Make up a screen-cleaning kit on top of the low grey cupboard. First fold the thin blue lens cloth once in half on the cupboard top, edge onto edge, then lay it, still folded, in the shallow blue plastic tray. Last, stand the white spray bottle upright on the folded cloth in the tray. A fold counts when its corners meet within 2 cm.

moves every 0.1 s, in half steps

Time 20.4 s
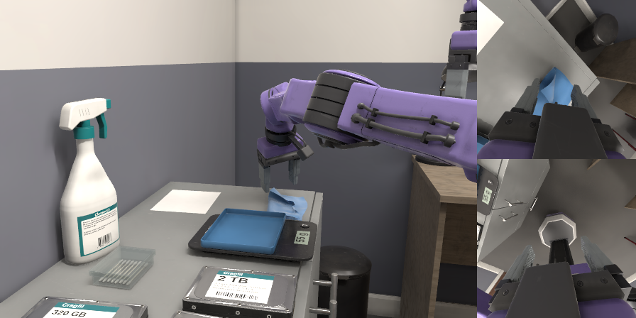C513 R599523436500600500586500552094e682472452 L524575500504593537593483532064e534517397

L517480505
L517484505
L513490503
L507494503
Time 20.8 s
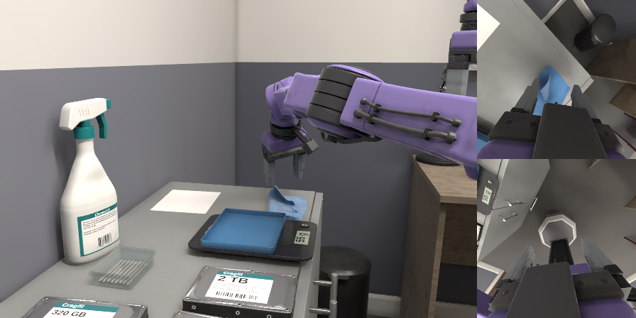C513 R599523436500600500586500552094e682472452 L526572501504593537593483532064e535515397

hold
hold
L504498501504500501500
L507498503509498502500
L509500504511498506500
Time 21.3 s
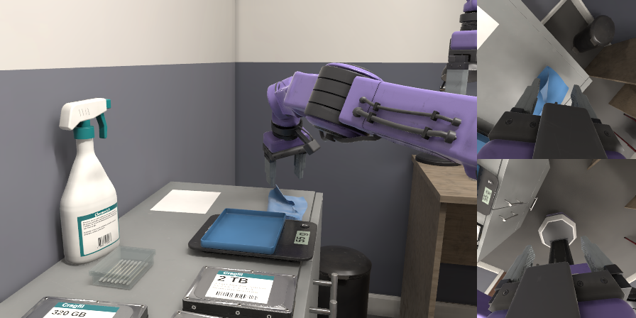C513 R599523436500600500586500552094e682472452 L527572501503592539593483532064e534514397

L511506504514498509500
L511512502513498514500
L511514502513498514500
L506514501511498514500
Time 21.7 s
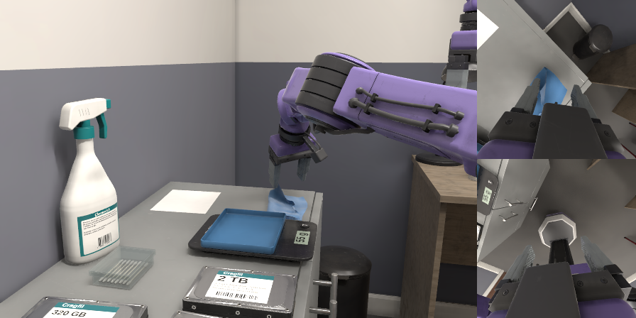C513 R599523436500600500586500552094e682472452 L529573502497589546594487532064e530511394

L504512501510498510500
hold
L502504500
L500500500500500502500
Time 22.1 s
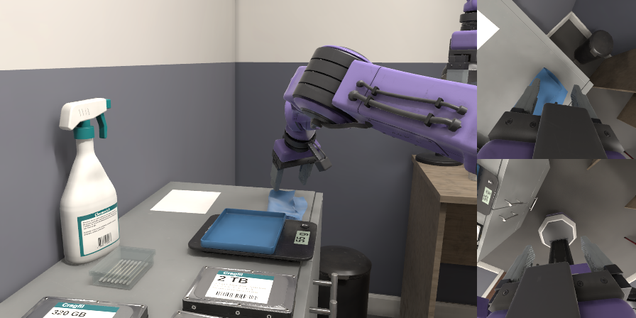C513 R599523436500600500586500552094e682472452 L529575502492586550594490533064e530510393

L500500500
hold
hold
L500502498496516503500
